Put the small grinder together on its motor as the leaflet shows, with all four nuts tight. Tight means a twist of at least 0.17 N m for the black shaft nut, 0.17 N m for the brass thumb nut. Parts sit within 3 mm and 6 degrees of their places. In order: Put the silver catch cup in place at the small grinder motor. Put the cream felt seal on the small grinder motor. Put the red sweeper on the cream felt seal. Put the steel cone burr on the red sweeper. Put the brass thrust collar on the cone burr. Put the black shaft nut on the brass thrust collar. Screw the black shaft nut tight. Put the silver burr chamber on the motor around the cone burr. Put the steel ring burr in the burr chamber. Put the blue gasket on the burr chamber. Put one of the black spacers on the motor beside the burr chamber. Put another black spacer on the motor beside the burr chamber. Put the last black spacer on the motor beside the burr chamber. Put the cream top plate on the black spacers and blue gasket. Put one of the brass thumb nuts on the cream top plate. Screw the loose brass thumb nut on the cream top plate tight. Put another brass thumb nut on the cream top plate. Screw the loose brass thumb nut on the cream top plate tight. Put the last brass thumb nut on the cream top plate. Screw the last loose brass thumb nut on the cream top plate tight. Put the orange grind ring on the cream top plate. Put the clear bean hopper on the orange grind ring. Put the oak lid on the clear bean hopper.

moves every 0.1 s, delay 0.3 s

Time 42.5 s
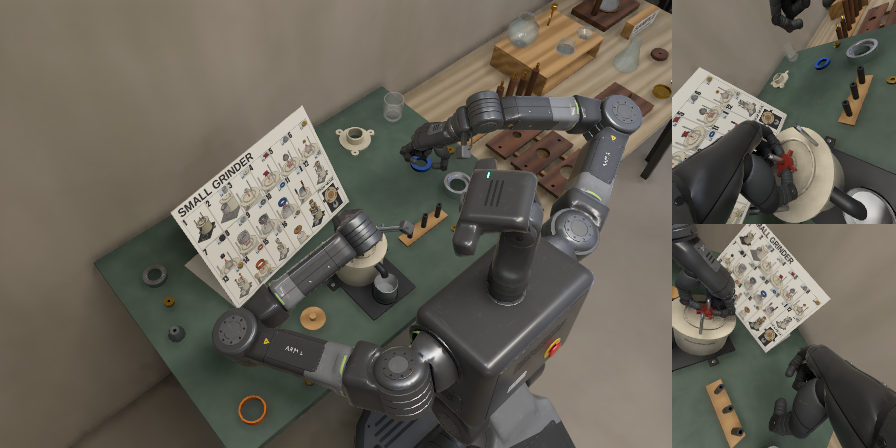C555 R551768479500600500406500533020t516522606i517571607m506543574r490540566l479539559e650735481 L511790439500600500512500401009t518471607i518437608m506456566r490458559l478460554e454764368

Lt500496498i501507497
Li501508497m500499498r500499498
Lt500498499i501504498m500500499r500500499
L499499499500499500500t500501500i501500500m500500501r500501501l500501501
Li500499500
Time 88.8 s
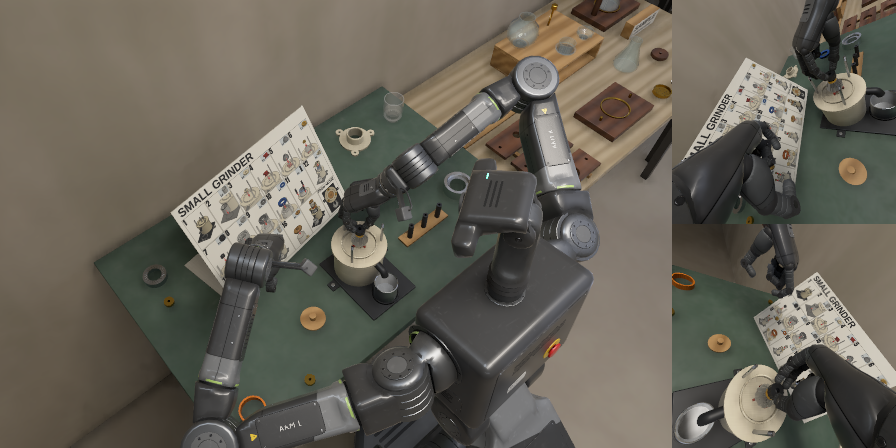C555 R512773440500600500401500515012t513534624i524561626m506560626r490540566l479539560e599710484 L467768408500600500492500400030t516484607i516422608m506456574r490460566l479461560e448751314

R501503501500566499500t505499500e444482461
R501503501500567499500i500499500
R502503500501567500500t505499501
R502503500501567499500t505499501e458503469
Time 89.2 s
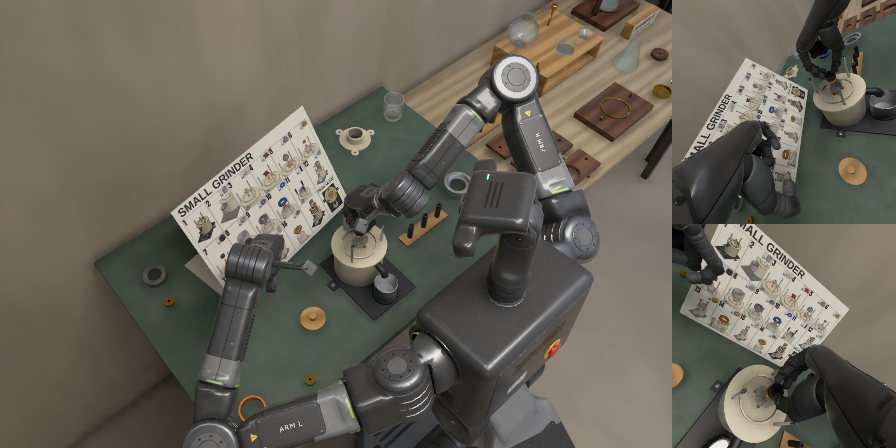C555 R512773440500600499441501581012t513534624i524561626m506560625r490540566l479539560e584700474 L467768407500600500492500400030t516484607i516422608m506456574r490460566l479461560e448751314

R502503500501567499500t506500501e463515480
R501503500500567499500e468538499
R501501500500536499500
R501497502500488499500e504488494
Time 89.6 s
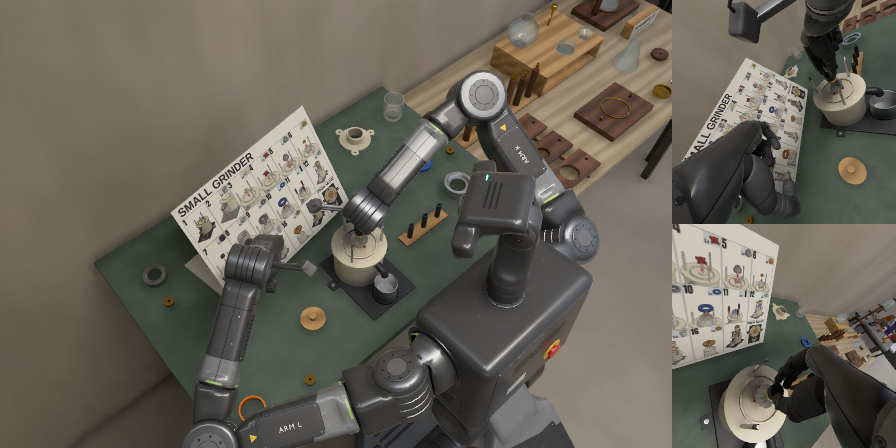C555 R512773440499600499525501597013t514533624i524560626m506560625r490540566l479539560e566698461 L467768407500600500492500400030t516484607i516422608m506456574r490460566l479461560e448751314

R501495501501451500500m500500501e522465494
R502495500501436500500e530473506
R502498499500434500500t498500500e534497526
R501498500500434500500t496500500
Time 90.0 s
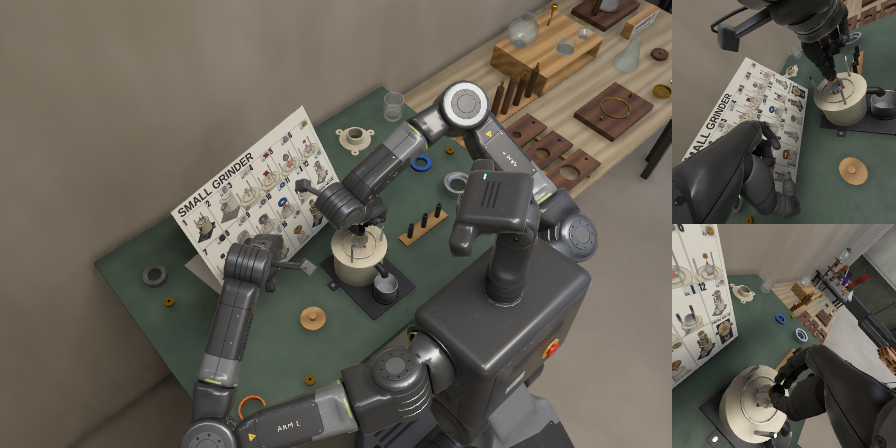C555 R512773440500600499557501582013t517533625i524560626m506560625r490540566l479539560e560704460 L466769408500600500492500400030t516484607i516422608m506456574r490460566l479461560e448751314

R500499500500434500500
R500499500500435500500
R501499499500437501500
R502499499499441501500e548527530
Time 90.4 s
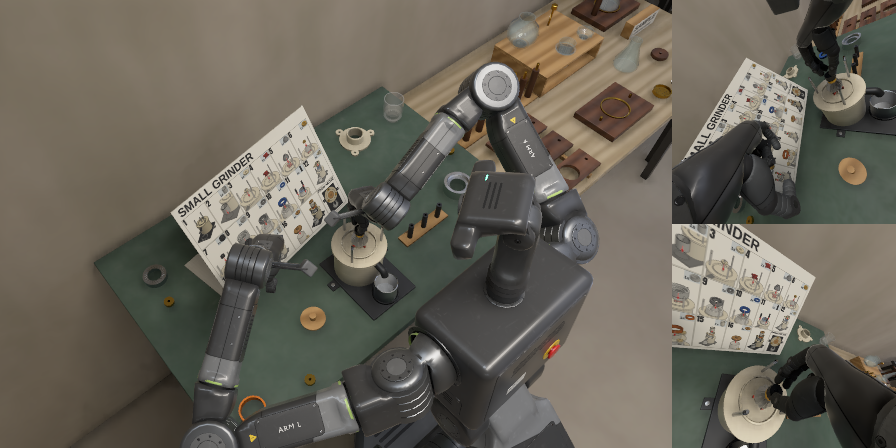C555 R512772440500600500473501596013t517533625i524560626m506561626r490540566l479539560e573699467 L467768407500600500492500400030t516484607i516422608m506456574r490460566l479461560e448751314

R501499499499445501500
R501498500499450501500
R500499500499453501500
R500499501499461501500
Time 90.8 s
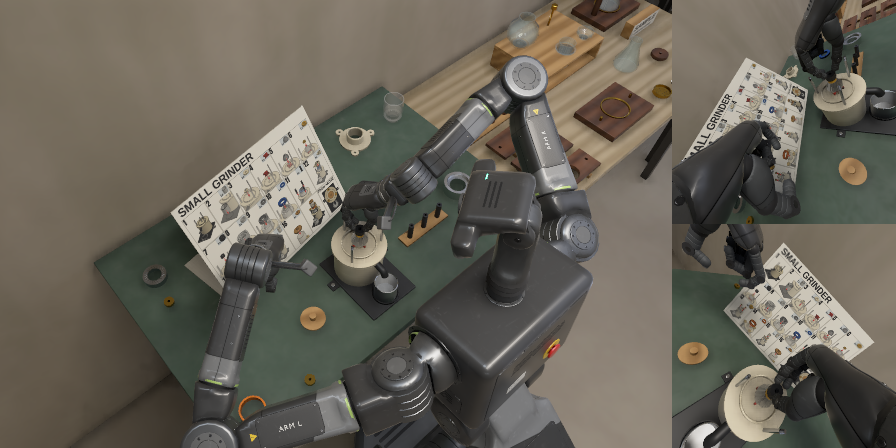C555 R512772439501600500406501534013t515533625i524560626m506561626r490540566l479539560e592707481 L467768408500600500492500400030t516484607i516422608m506456574r490460566l479461560e448751314

R500499501499476501500
hold
hold
hold
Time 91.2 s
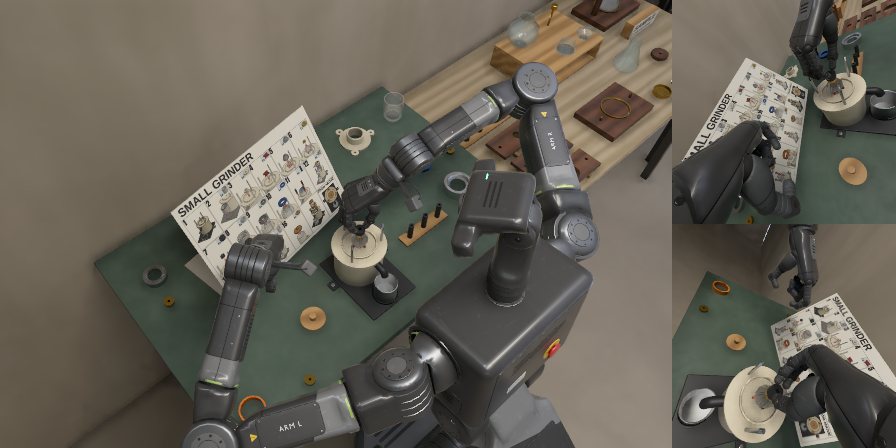C555 R512772439500600500403500477013t515533625i524560626m506561626r490540566l479539560e602717487 L467768408500600500492500400030t516484607i516422608m506456574r490460566l479461560e448751314

R502502500500517499500
R502505501500533499500
R501506500500543500500
R501504499500549500500
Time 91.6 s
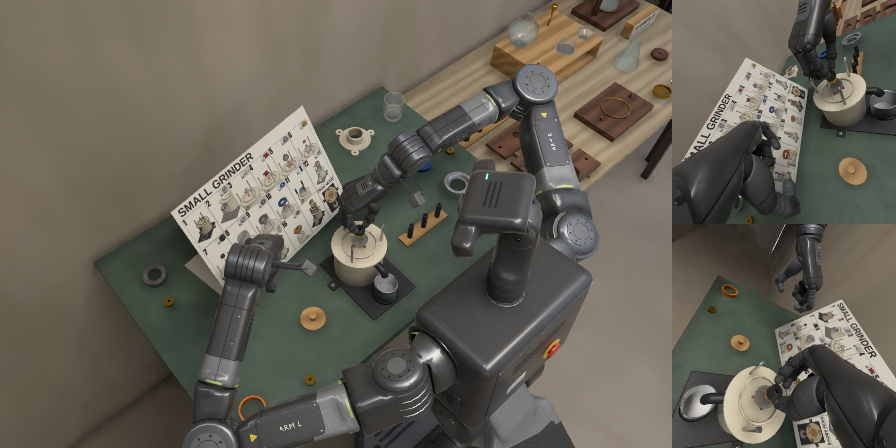C555 R511772440500600500403500475013t515533625i524560626m506561626r490540566l479539560e602718487 L467768408500600500492500400030t516484607i516422608m506456574r490460566l479461560e448751314

R501503500500555500500t501501500i500501500
R501503501500560500500
R501503501501563499500t502501500
R502503501501566499500t503501500i500501500
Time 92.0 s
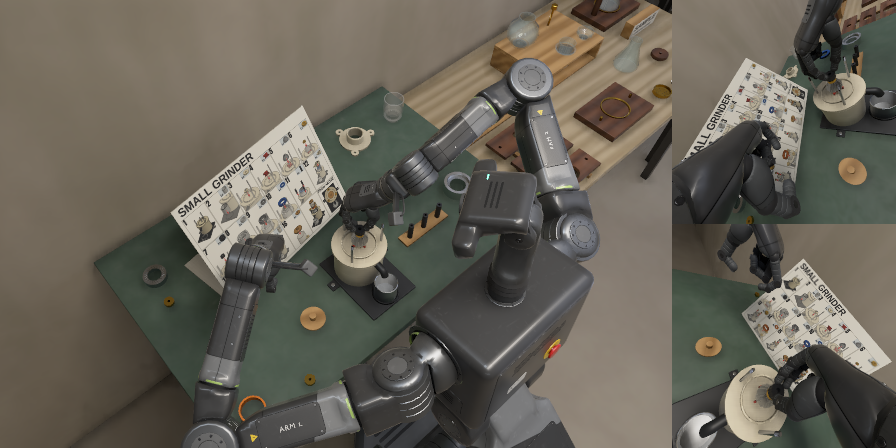C555 R512773440500600499406500533013t513533625i524560626m506561626r490540566l479539560e597711484 L467768407500600500492500400030t516484607i516422608m506456574r490460566l479461560e448751314

R502503501501567499500e446490463
R502503500501567499500t504502500
R502503500500567499500t505502500e460494464
R502503500500566499500
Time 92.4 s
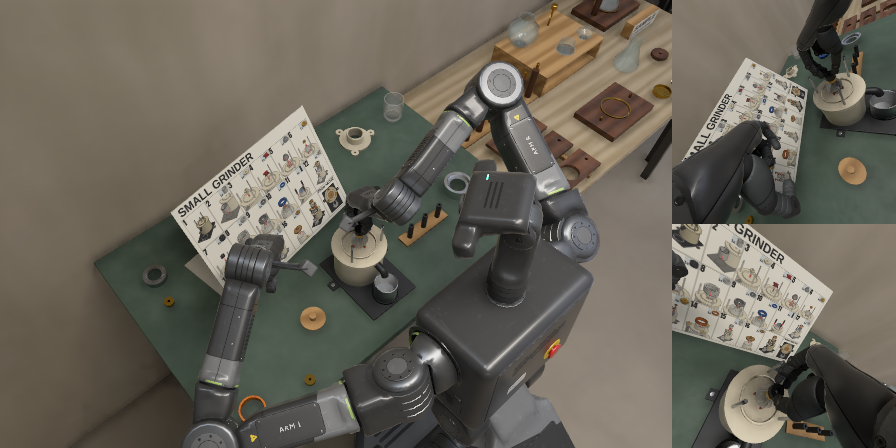C555 R512773440499600499462501593014t512532624i524561626m506561626r490540566l479539560e577704473 L467768407500600500492500400030t516484607i516422608m506456574r490460566l479461560e448751314

R501502500500566499500t506502500i500499500e472522489
R501499501500532499500e485516497
R501496502500484499500e507483493
R501495502500447500500t505502500e523467496
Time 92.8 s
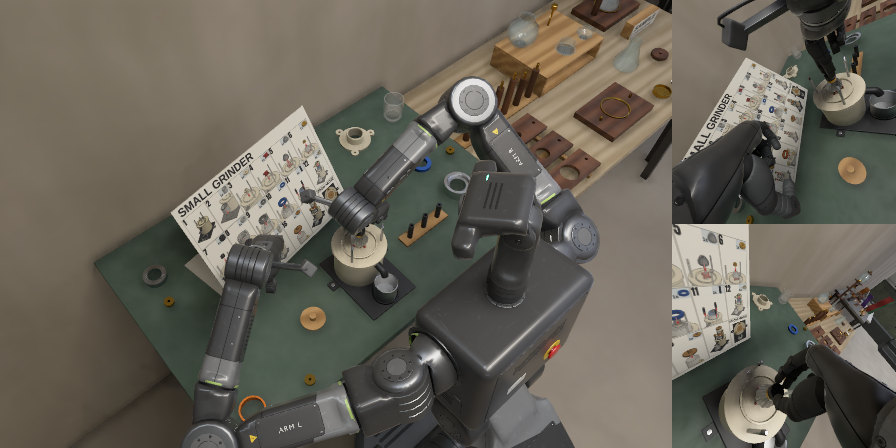C555 R512773440499600500548501588014t513532624i524561626m506561626r490540566l479539560e562701461 L467768407500600500492500400030t516484607i516422608m506456574r490460566l479461560e448751314

R502496500500435499500t504502499e531476509
R502498498500433499500t499500500e534498527
R501499499500433500500t497499500
R500499500499434501500
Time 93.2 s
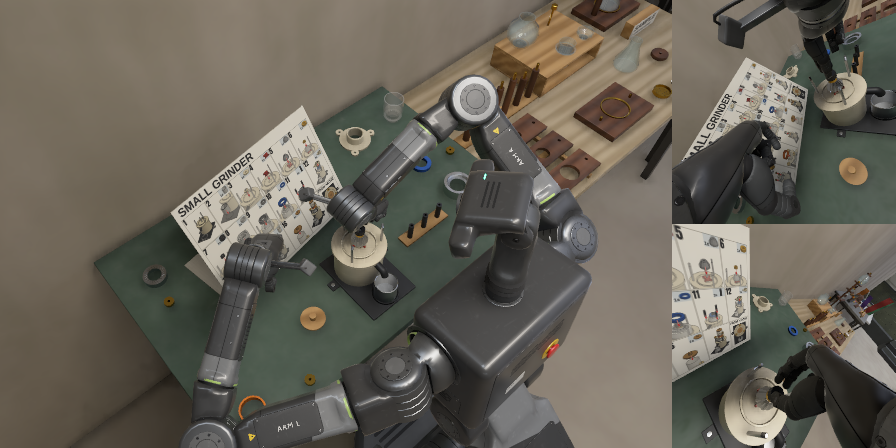C555 R512772440499600500537500593012t518534625i524560626m506561626r490540566l479539560e563699459 L466768408500600500492500400030t516484607i516422608m506456574r490460566l479461560e448751315

R500499500499435501500t498499500
R501498499500437501500e551523534
R501499498500441501500
R501499499500446501500t499500500
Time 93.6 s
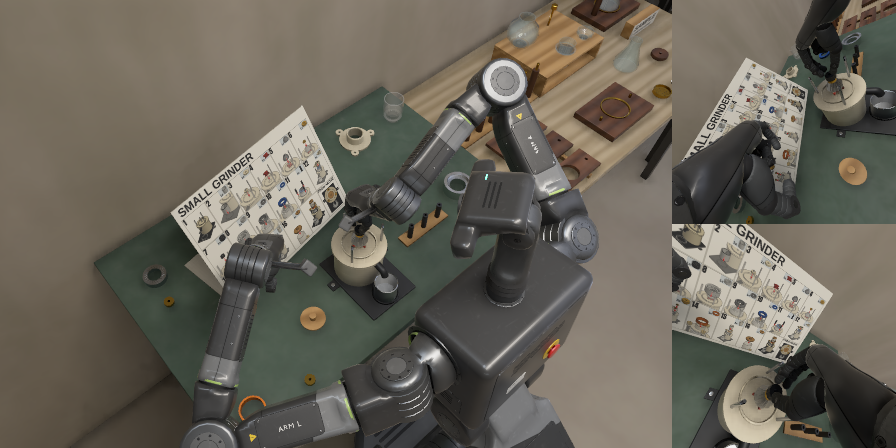C555 R512772440500600499441501581012t516534624i524560626m506561626r490540566l479539560e578700472 L467768408500600500492500400030t516484607i516422608m506456574r490460566l479461560e448751314

R501499500499451500500
R501499500499454500500
R500500500499468501500
R500502501499499501500e502497499
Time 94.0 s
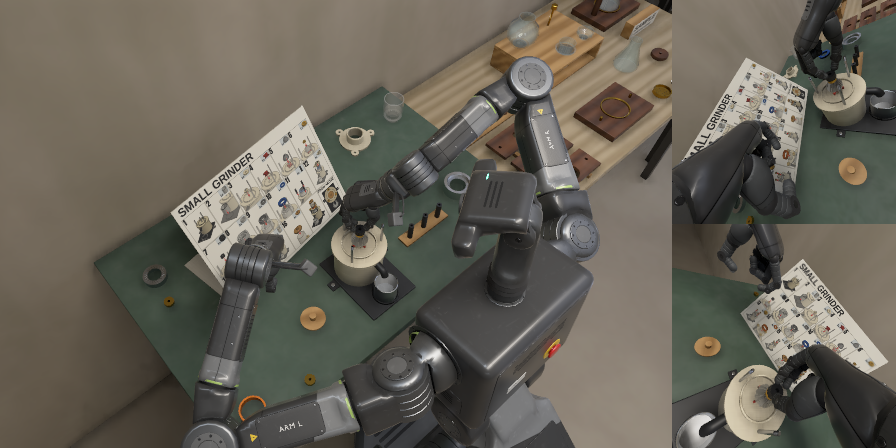C555 R512772439501600501403500525012t516533624i524560626m506561626r490540566l479539560e596709483 L467768408500600500492500400030t516484607i516422608m506456574r490460566l479461560e448751314

R501505501499527500500e492477490
R501505499499543500500
R501503499500550500500
R501503500500554500500
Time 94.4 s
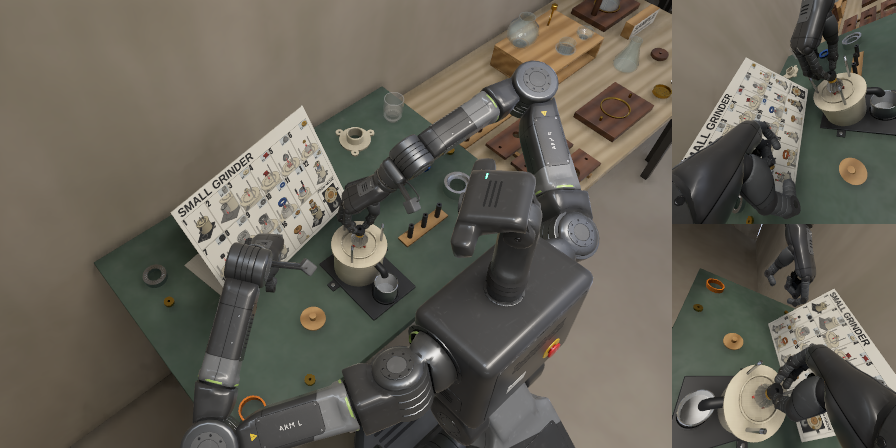C555 R512773440500600500400500491012t515533624i524560626m506561626r490540566l479539560e601715486 L467768408500600500492500400030t516484607i516422608m506456574r490460566l479461560e448751314

R501503501500559500500t503499501e452476471
R501503501500564500500t504499501
R502503500501567499500
R502503500501567499500t505500501e447492462
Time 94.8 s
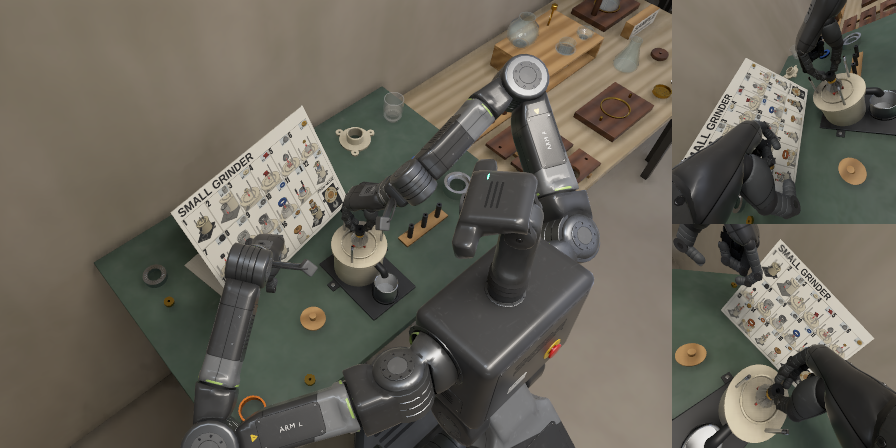C555 R512773440500600499416500554012t512534624i524560626m506561626r490540566l479539560e592705480 L467768407500600500492500400030t516484607i516422608m506456574r490460566l479461560e448751314

R502503500501568499500t506500501
R502503500500567499500t506499500
R502503500500567499500e466519484
R501503500500562499500t506499500e471536499
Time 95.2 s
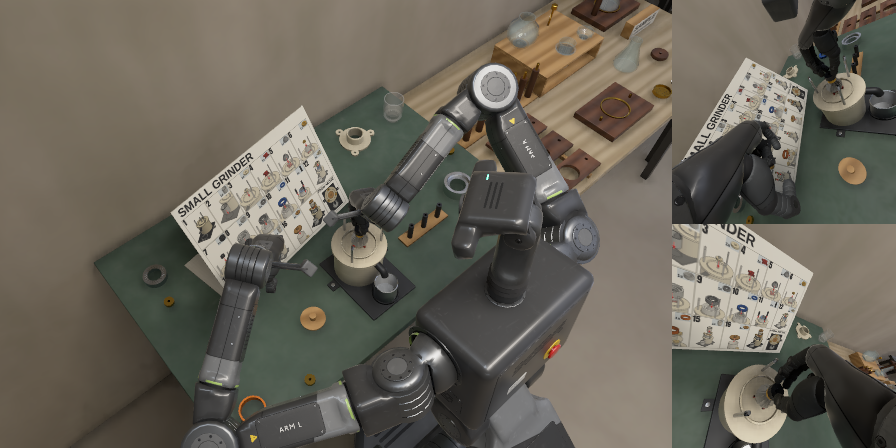C555 R512773440500600499488501599012t513533625i524560626m506561626r490540566l479539560e572698467 L467768407500600500492500400030t516484607i516422608m506456574r490460566l479461560e448751314

R501499501500523499500e489511498
R501496502500476499500e510481495
R501495501500444500500e524472501
R502496499500435500500t501500500e531485516
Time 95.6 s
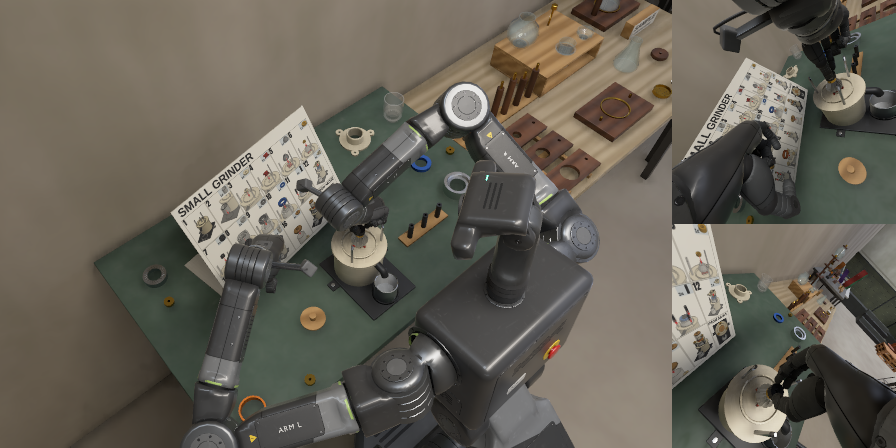C555 R512773440499600500564501577013t515533624i524560626m506561626r490540566l479539560e560704460 L467768407500600500492500400030t516484607i516422608m506456574r490460566l479461560e448751314

R501498499500434500500t497501500e535502530
R500499500500435501500t496501500
R500500500500434501500
R501498499500434501500t498500500
